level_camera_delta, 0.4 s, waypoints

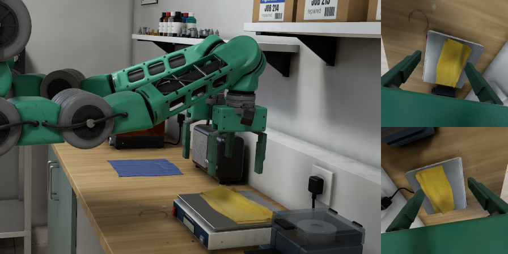R 116 285 1119, 0 100 0, -94 0 -35, 104. L 59 286 1268, -1 100 0, 93 1 36, 104. Base. Camera 460, 1 17 98, 100 -6 0

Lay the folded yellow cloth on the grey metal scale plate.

done
